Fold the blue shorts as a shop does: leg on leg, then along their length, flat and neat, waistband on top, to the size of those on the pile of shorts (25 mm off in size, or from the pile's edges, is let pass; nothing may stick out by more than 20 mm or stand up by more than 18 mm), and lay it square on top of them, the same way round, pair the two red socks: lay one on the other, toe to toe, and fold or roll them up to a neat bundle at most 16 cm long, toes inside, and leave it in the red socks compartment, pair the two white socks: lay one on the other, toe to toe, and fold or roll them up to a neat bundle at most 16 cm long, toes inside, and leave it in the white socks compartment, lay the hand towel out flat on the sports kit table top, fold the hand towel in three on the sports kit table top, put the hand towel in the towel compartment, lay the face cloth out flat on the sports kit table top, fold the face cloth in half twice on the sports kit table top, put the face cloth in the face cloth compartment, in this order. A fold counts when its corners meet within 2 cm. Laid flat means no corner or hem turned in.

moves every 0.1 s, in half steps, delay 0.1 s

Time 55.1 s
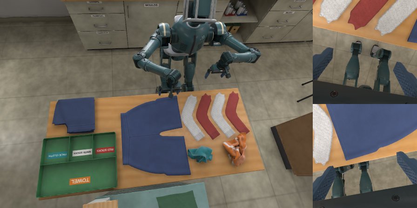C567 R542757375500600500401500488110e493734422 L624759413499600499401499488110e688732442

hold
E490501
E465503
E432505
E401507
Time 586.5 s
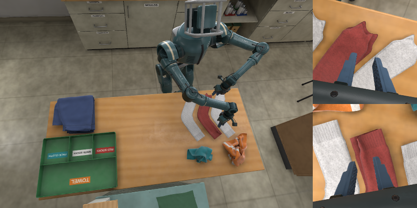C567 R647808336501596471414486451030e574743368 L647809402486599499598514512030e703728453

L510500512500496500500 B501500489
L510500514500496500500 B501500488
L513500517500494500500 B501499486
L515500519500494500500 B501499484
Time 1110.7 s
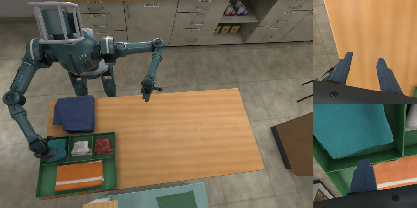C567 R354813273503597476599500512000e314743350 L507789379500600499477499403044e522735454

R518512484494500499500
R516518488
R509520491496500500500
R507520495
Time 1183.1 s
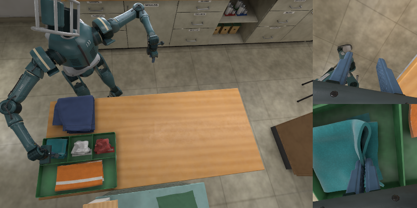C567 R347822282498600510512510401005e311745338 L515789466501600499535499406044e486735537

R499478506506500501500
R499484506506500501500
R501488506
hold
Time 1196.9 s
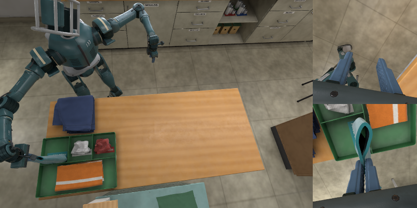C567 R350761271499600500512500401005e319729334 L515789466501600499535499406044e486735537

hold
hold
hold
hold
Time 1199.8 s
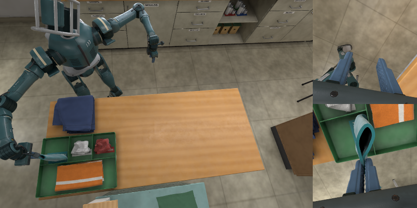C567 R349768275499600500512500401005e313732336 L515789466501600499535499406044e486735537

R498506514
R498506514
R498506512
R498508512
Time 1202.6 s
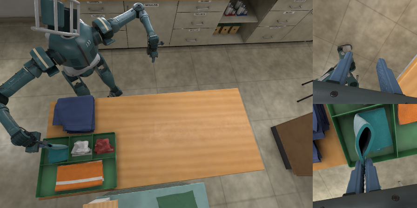C567 R347785292499600500512500401005e296736346 L515789466501600499535499406044e486735537

R497514510
R497512510
R497510510
R499510506
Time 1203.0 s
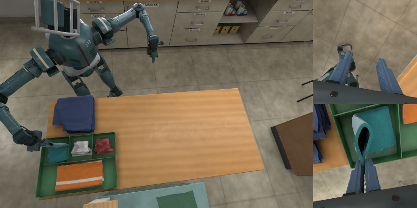C567 R346788295499600500512500401005e295736348 L515789466501600499535499406044e486735537

R501508506
R501506506
hold
hold
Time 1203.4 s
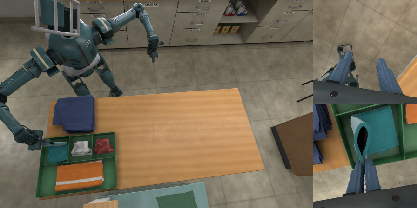C567 R346789296499600500512500401005e294736348 L515789466501600499535499406044e486735537

hold
hold
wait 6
R498500500
R494500503
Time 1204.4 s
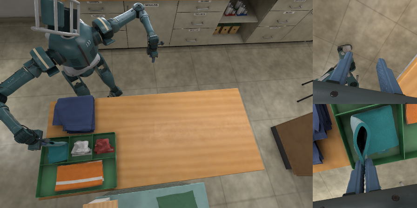C567 R346789296499600500512500401005e294736348 L515789466501600499535499406044e486735537

R489500506
R487500508
R487498508
R487498508
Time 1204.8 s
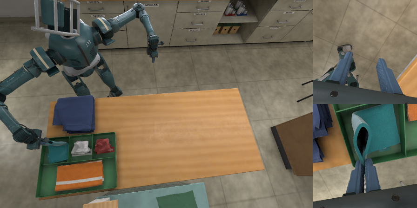C567 R344789297500600500512500401005e292735350 L515789466501600499535499406044e486735537

R489498508
R491500507
R491504507
R491506507
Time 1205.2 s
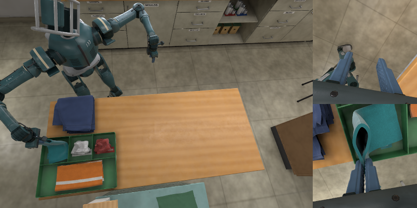C567 R342789299500600500512500401005e290735352 L515789466501600499535499406044e486735537

R493510507
R495510509
R495510507
R497508505
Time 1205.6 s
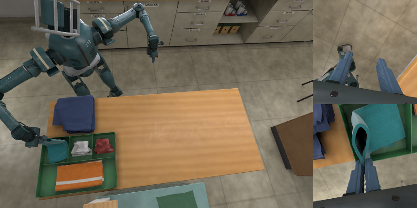C567 R341791301499600500512500401005e289734353 L515789466501600499535499406044e486735537

hold
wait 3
R502500502
R505498505
R509498509
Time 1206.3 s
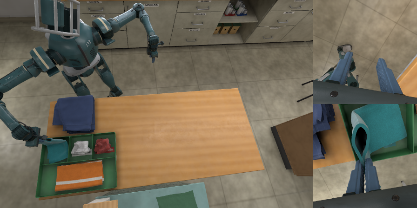C567 R340792301500600500512500401005e288734354 L515789466501600499535499406044e486735537

R509500509
R511500508
R511500508
R511500508
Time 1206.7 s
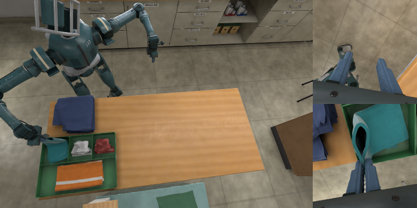C567 R342792303499600500512500401005e288734354 L515789466501600499535499406044e486735537

R511502506
R511504506
R511504504
R511506504
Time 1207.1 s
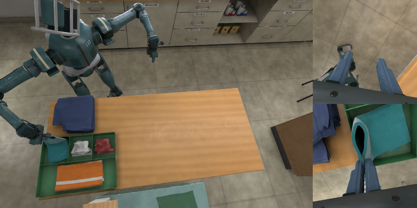C567 R345792304499600500512500401005e289734353 L515789466501600499535499406044e486735537

R511506504
R509506505500498500500
R507504503
R504502501
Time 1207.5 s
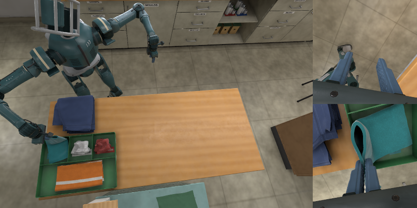C567 R347793305499600500512500401005e289735352 L515789466501600499535499406044e486735537

hold
hold
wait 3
R500500502498500498500
R501500506496500499500
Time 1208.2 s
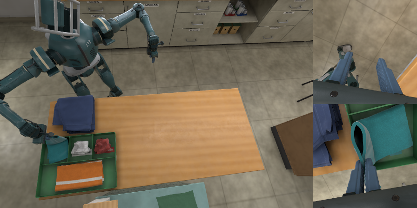C567 R347794306499600500513501401005e290735352 L515789466501600499535499406044e486735537

R501500510494500499500
R504500514492500499500
R504502516492502499500
R504502516492500499500
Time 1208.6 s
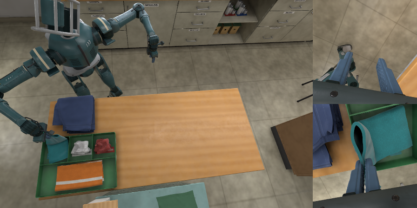C567 R348794308500600496513496401005e288734354 L515789466501600499535499406044e486735537

R504500516494500499500
R502500514492500499500
R502500512492500497500
R502500512492500497500
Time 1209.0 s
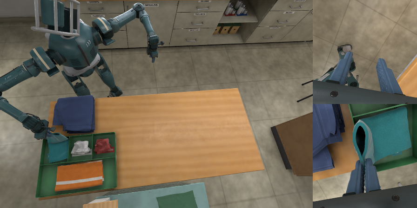C567 R349794311501600491512491401005e286733356 L515789466501600499535499406044e486735537

R501500510
R503500508496500501500
hold
hold
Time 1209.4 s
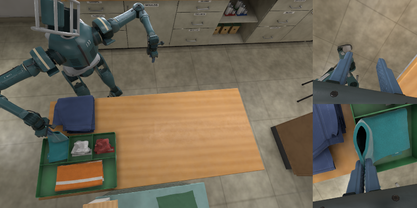C567 R349794313502599487512487402005e284732358 L515789466501600499535499406044e486735537

hold
hold
R499502490500500500500
R497502482502500500500
R499506476504500499500
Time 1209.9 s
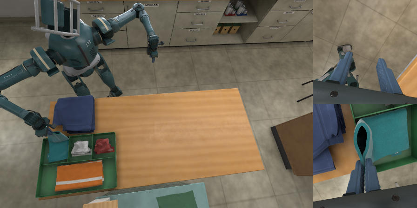C567 R349794312501599487512486402005e285733358 L515789466501600499535499406044e486735537

R500508474504500501500
R500510472504500501500
R500510472504500501500
R500512472506500501500
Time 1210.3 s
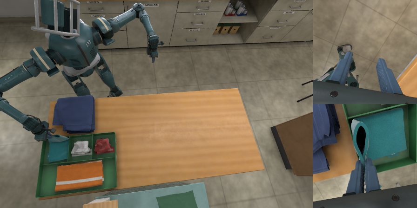C567 R349796307501600490512490401005e287734354 L515789466501600499535499406044e486735537

R504514473506500501500
R504514473508500501500
R504514471508500501500
R504514471510500501500
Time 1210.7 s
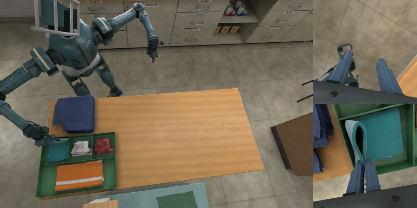C567 R349798301500600496512496401005e292736350 L515789466501600499535499406044e486735537

R504516471510500501500e530506473
R504514471510500503500
R502512471508500503500
R502516473510500501500
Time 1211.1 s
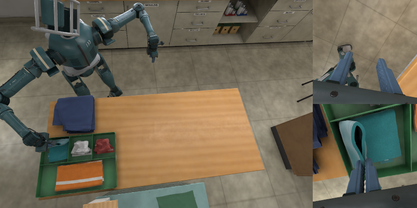C567 R350801295500600503512503401005e298738345 L515789466501600499535499406044e486735537

R502518473510500501500
R502520473508500501500
R502520475508500503500
R500520476508500503500
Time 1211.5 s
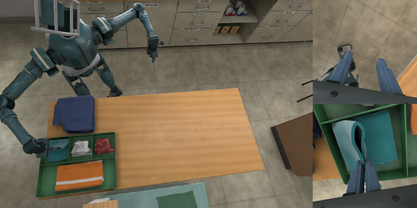C567 R350805289499599510512510401005e305740341 L515789466501600499535499406044e486735537

R500522476508500501500
R499522478508500501500
R499522480508500501500
R500522484506500501500
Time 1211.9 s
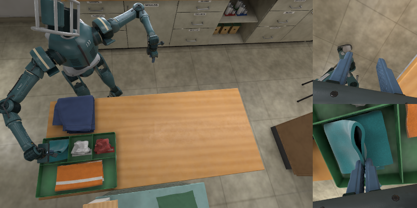C567 R351809284498599516512516402005e313743337 L515789466501600499535499406044e486735537

R500520488506500501500
R501516492504500501500
R503514493504500501500
hold
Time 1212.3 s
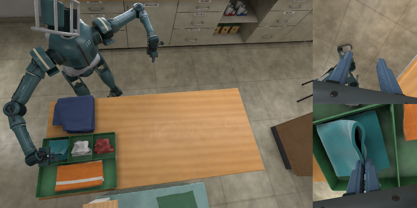C567 R351814281497598521512521403005e319745335 L515789466501600499535499406044e486735537

hold
hold
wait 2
R500500500502500500500
hold
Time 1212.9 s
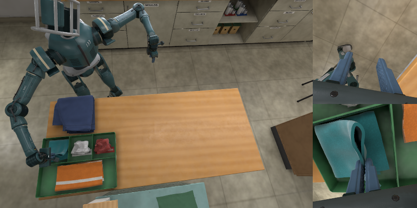C567 R351815281497598522512522403005e321746335 L515789466501600499535499406044e486735537

hold
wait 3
R502504500
R504508497502500500500
R506510497
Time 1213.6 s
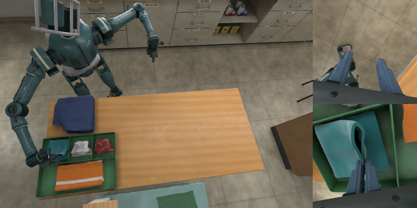C567 R351815280497597522512522403005e321746334 L515789466501600499535499406044e486735537

R506510497502500502500
R504512497502502502500
R504512497
R504512499502500500500
